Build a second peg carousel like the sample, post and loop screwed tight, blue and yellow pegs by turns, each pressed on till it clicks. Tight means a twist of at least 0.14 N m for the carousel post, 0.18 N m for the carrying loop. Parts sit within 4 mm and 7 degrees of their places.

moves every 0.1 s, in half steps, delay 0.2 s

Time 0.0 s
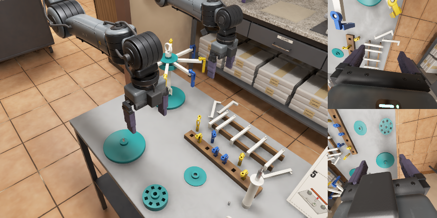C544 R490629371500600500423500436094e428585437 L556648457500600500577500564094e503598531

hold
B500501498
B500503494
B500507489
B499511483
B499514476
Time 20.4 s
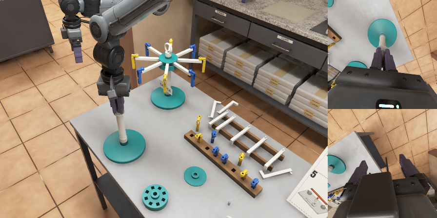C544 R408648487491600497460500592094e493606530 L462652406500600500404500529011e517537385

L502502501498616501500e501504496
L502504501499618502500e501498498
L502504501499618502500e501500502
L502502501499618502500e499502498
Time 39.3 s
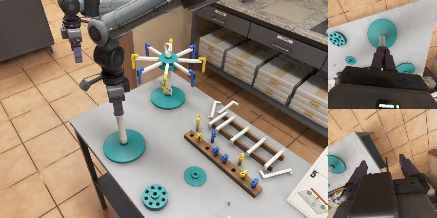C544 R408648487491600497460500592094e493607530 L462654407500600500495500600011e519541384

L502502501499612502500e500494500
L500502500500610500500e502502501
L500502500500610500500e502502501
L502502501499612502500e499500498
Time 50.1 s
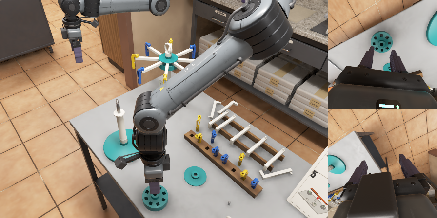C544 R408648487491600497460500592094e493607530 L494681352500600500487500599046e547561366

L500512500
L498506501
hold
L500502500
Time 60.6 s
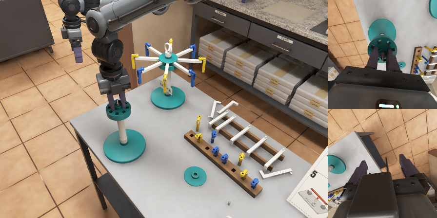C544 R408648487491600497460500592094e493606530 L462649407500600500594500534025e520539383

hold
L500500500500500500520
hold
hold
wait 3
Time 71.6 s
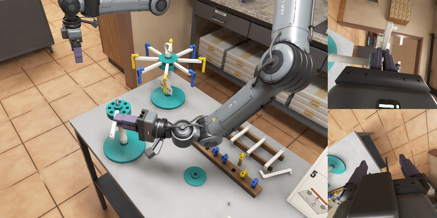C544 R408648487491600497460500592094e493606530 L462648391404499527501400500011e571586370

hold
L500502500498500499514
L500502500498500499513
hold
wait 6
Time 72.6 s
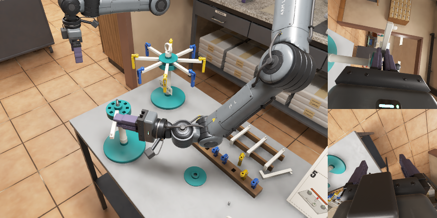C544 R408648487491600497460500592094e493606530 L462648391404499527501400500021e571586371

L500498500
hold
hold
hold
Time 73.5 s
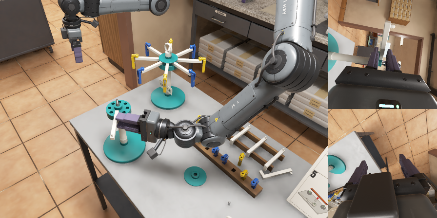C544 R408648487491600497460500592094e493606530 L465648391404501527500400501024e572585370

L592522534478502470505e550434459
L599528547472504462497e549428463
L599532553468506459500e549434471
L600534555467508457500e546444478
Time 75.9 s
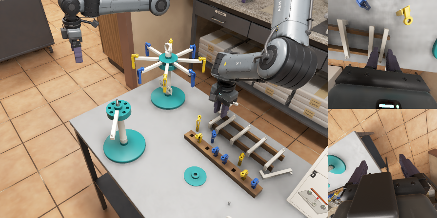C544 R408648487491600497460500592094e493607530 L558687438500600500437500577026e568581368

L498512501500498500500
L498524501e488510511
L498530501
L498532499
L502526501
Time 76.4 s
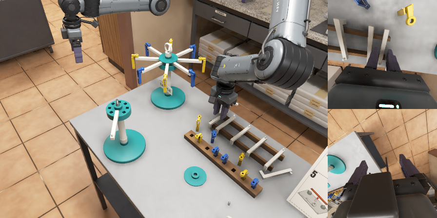C544 R408648487491600497460500592094e493607530 L558691438500600500436500577026e567582369

L500516500
L498508499
hold
L502500501
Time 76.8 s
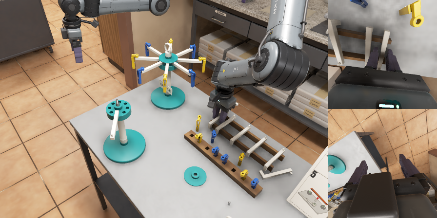C544 R408648487491600497460500592094e493607530 L558695438500600500436500577026e566584370

L502500501498500499474
hold
L498500499500500500500
hold
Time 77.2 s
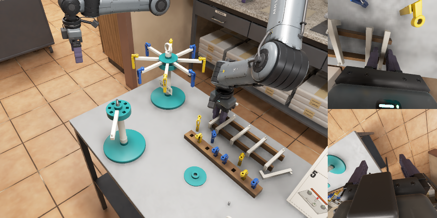C544 R408648487491600497460500592094e493607530 L558695438500600499436500577026e566584371

L500500500
hold
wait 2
L500492500
L500480500
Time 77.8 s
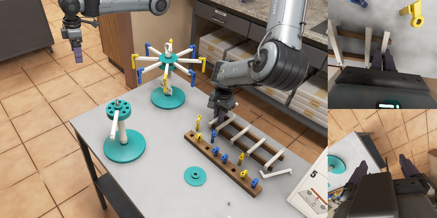C544 R408648487491600497460500592094e493607530 L558695438500600500436500577011e566584371

L499460498500502500500
L497442491500506500500
L483430466500518500500
L468424440500530500500
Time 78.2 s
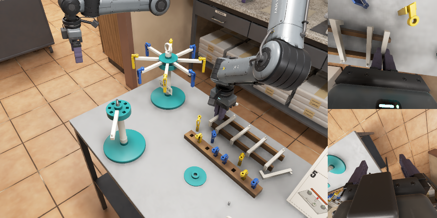C544 R408648487491600497460500592094e493607530 L558689438500600500437500578011e567581368

L450426422500538500500e508416459
L439430417500544500500
L429436418499548498500
L424440421499552498500
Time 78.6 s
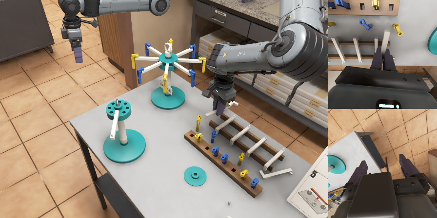C544 R408648487491600496460500592094e493607530 L550672424499600500457499590011e571563359

L414444426500554500500
L408446430500554500500
L403450439500552500500e469458499
L397452448500552500500e458462502
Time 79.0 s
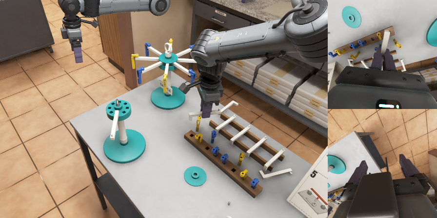C544 R408648487491600496460500592094e493607530 L532659407500600500496500600011e571551356

L392452455499552502500e447466509
L388454462498552501500
L383458471498550499500
L382464481500546500500
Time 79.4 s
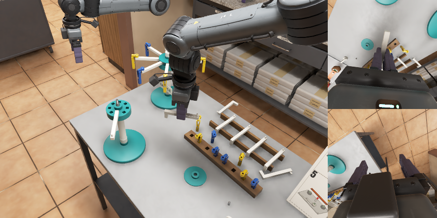C544 R408648487491600497460500592094e493607530 L513650397500600500530500595011e563545356

L386470491499540502500
L400480499499534502500
L430496504500522500500
L463510504500512500500
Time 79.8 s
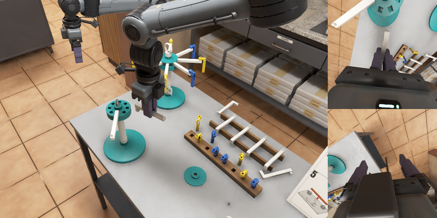C544 R408648487491600497460500592094e493607530 L484641392500600500564500577011e542540364

L487514502
L498512499
L500508500
hold
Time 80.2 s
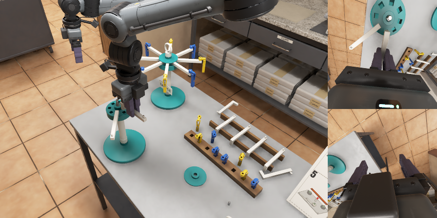C544 R408648487491600497460500592094e493607530 L477643393500600500570500571011e538542367

hold
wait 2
L501502498
L501506498500502500500
L501510498
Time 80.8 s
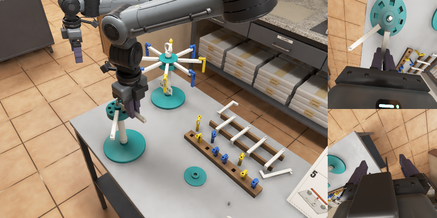C544 R408648487491600497460500592094e493607530 L477643392499600500570500571011e538542367

L501510498
L501510498
L500510500
L500510500
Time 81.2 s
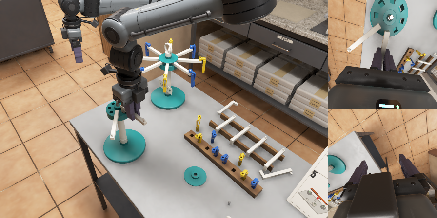C544 R408648487491600497460500592094e493607530 L477645392500600500571500571011e538543367

L500510500
L500510500
L500510500
L500510500
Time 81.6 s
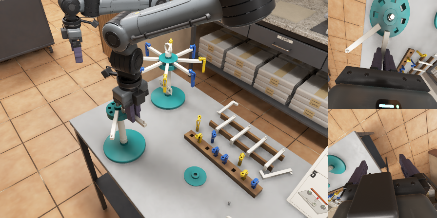C544 R408648487491600497460500592094e493607530 L477648392500600500571500571011e537544368

L500510500
L500508500
hold
hold
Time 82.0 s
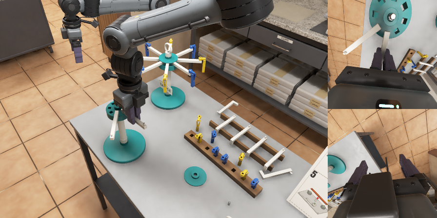C544 R408648487491600497460500592094e493607530 L477650392500600500571500571011e537545368

hold
L505500504500492500500
L510500509500484500500
L514500517500474500500
L516500522500464500500
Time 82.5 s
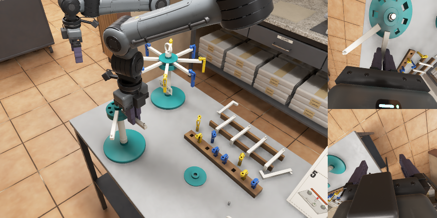C544 R408648487491600497460500592094e493607530 L478650393499600500568501574011e538546368

L517500526500454500500e502504499
L516500530501450498500
L513500533500450500500
L510500535500450500500
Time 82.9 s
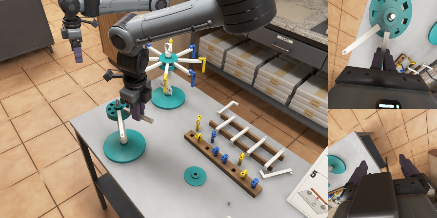C544 R408648487491600497460500592094e493607530 L481650398499600500543501590011e538547367

L507500531500458500500
L503500526500466500500
L503500518500476500500
L502500509500486500500
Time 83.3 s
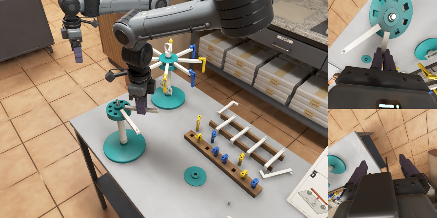C544 R408648487491600497460500592094e493607530 L483650405500600499510501599011e538550368

L501500504
hold
hold
hold
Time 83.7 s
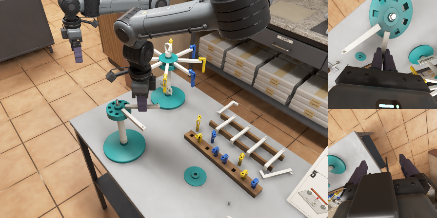C544 R408648487491600497460500592094e493607530 L483650407500600499501501600011e537550369

L500500500500500500515
L500500500500498500513
hold
hold
hold
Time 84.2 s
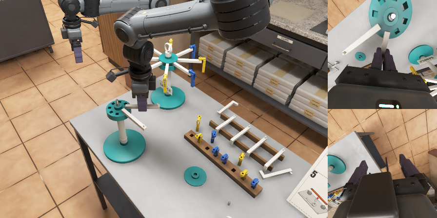C544 R408648487491600497460500592094e493607530 L483650407500600499500501600016e538550369

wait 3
L500492500
L500482500500500500505
L504470507
L515466519500498500500
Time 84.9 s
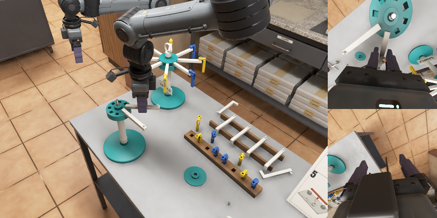C544 R408648487491600497460500592094e493607530 L483649407500600499500501600024e538550368

L537478545500492500500e499480498
L561496567501484498497e493484502
L580510574501480498500e498502501
L591516571500480500500
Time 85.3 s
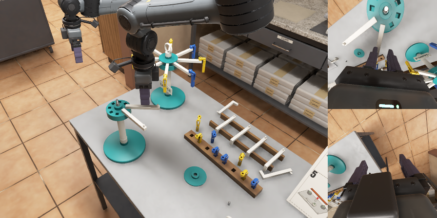C544 R408648487491600496460500592094e493606530 L489643414499600499495501600029e538546368

L600522564500478500500
L603528554500476500500e501522502
L604534542501474498500e499516502
L607536532501474498500e509528498
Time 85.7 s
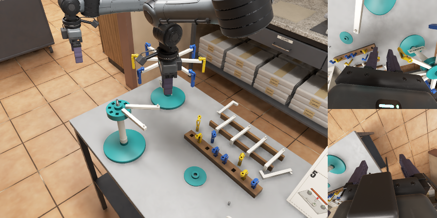C544 R408648487491600497460500592094e493606530 L509648429499600499479501598026e538551368

L611542521500474500500
L611546513500476500500e550562488
L608550503502476499500
L604556494502476501500
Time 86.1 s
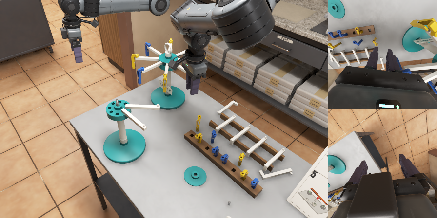C544 R408648487491600497460500592094e493606530 L533656435500600499460501592026e544561367

L597566483500476500500
L589572481500478500500
L568576481500482500500e607526484
L548574481500486500500e587524495
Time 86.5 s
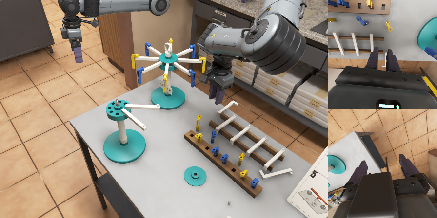C544 R408648487491600496460500592094e493606530 L555670434500600500444500583026e565570363

L524558489500492500500e548518500
L506538495501496502500e515512505
L498524499
L500514500
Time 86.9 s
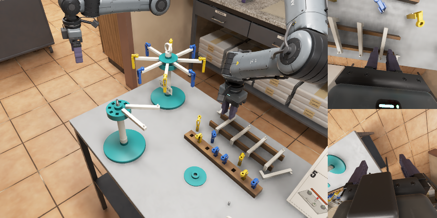C544 R408648487491600496460500592094e493606530 L564684431501600499437501577026e576574363

hold
L498502501
L498502499
hold
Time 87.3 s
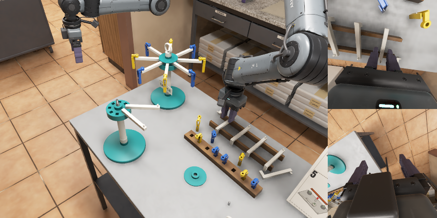C544 R408648487491600497460500592094e493606530 L564686431500600500436500577026e576575363

hold
L498512499
L498524499499498498500
L498530499
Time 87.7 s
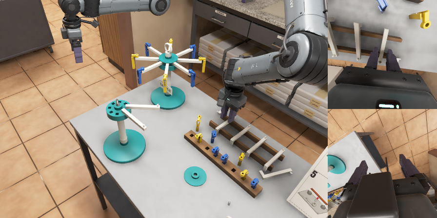C544 R408648487491600497460500592094e493606530 L564688430500600500436500577026e576576363

L498530501500500500500
L502524501
L502518501
hold
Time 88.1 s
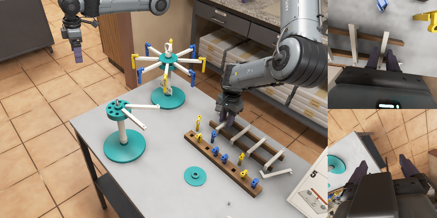C544 R408648487491600497460500592094e493606530 L564694431500600500436501577026e574579366

hold
hold
L500500500500500500474
hold
hold
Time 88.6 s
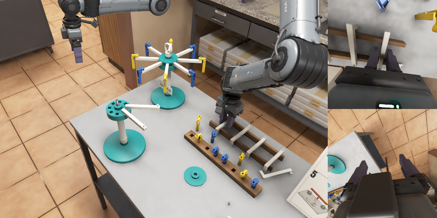C544 R408648487491600497460500592094e493606530 L564695431500600500436501577026e574580366

hold
hold
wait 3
L500492500
L500482500
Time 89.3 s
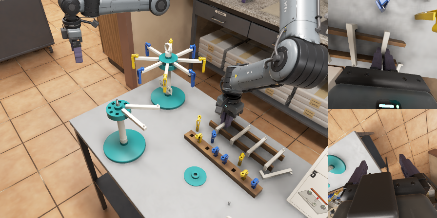C544 R408648487491600497460500592094e493606530 L564695431500600500436500577011e574580366

L498466499
L494450498
L476432497
L452422494500498500500e474468488
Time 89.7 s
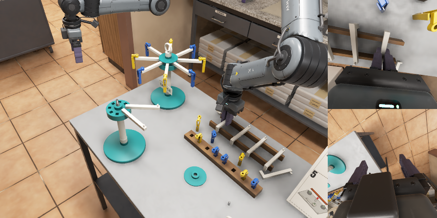C544 R408648487491600497460500592094e493606530 L564689431500600500436500577011e576576364

L427422493
L411428490499498498500
L403436489499496498500
L399440488
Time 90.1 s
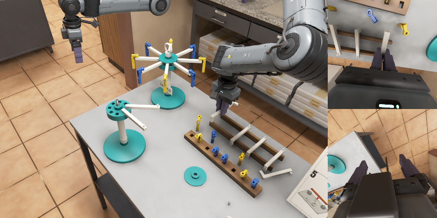C544 R408648487491600497460500592094e493607530 L552673429500600500435500576011e568569362

L397442488498498499500
L395444489500496500500e434460511
L392448490e433452513
L392450490500498500500e430444517
